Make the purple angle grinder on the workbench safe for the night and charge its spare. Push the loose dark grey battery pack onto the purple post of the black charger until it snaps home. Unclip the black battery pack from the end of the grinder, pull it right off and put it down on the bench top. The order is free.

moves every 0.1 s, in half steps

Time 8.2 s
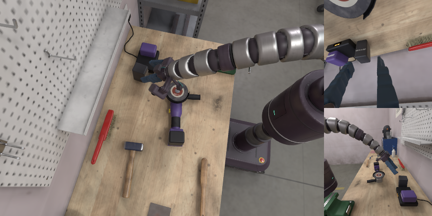C569 R483732378440577523464500407084e578635352

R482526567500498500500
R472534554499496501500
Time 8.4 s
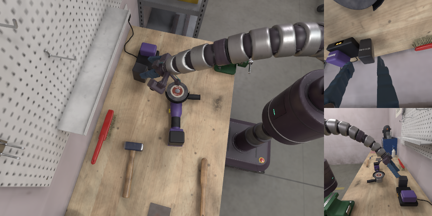C569 R481736385441577523464500407084e576639359

R466538543
R468548530500498503488
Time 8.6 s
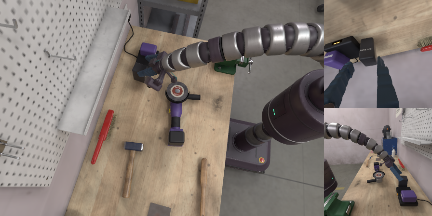C569 R477741390441578522465500406084e574645365

R468536519
R476530516
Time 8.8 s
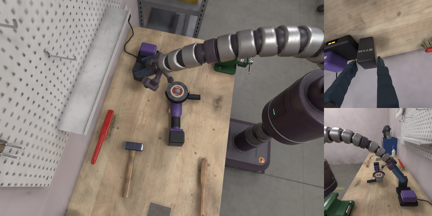C569 R473745392440577522465500406072e572652369

R483520511
R487516507
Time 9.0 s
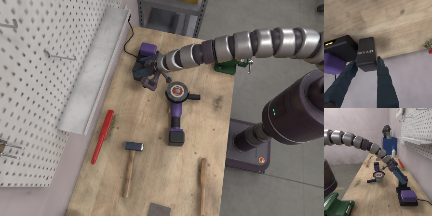C569 R472748393440577522465500406072e571656371

R493504504
hold
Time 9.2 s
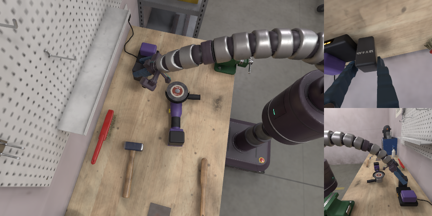C569 R471749393440577522466500406072e570658372

hold
R501496499500500500460
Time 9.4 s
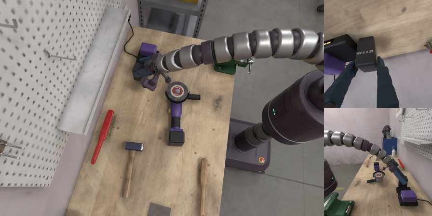C569 R471749393440577522466500406072e570658372

R501496499500500500460
R501498499500500500462
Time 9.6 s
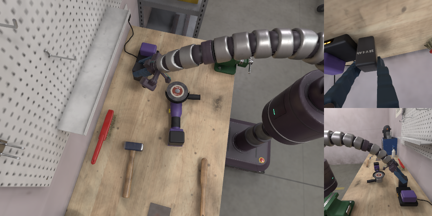C569 R471749393440577522466500406058e570658372

R503498500
hold
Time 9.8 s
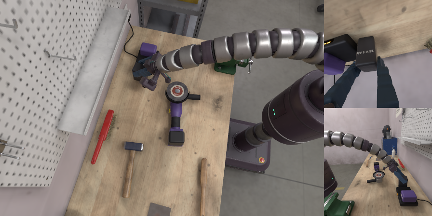C569 R471749393440577522466500406057e570658372

hold
R506464500
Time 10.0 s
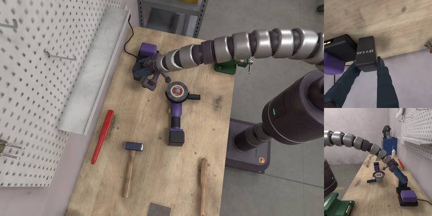C569 R471749393440577522466499406057e570658372

R509430503500498500500
R510408515501494499500
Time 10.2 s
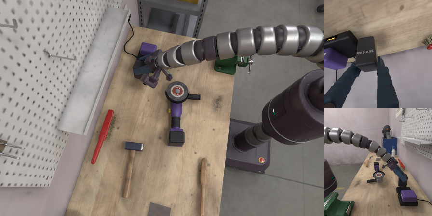C569 R473741394440577521466499406057e572652372

R512416525501490499500
R506444520500490503500
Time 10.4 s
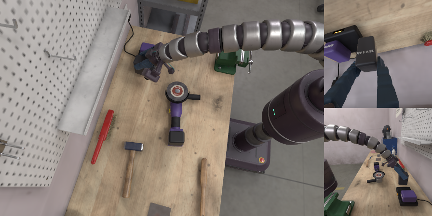C569 R474734397439577519469500405057e574647374

hold
hold
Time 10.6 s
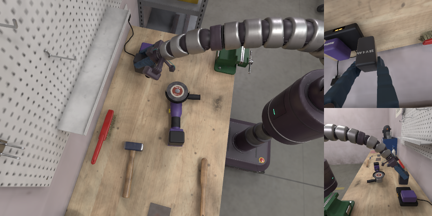C569 R474733397439577518471499404057e575646376

hold
hold
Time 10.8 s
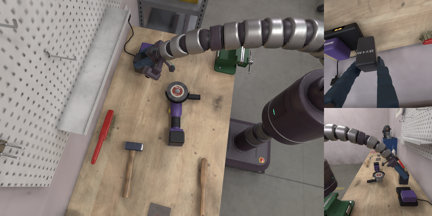C569 R474733397438577518471499404057e575646376

R501488501503500500500
R509492517503496500500
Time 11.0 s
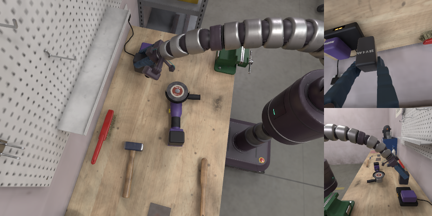C569 R474733398438577518471500404057e575645376

R520496542501488499500
R525498563501486499500
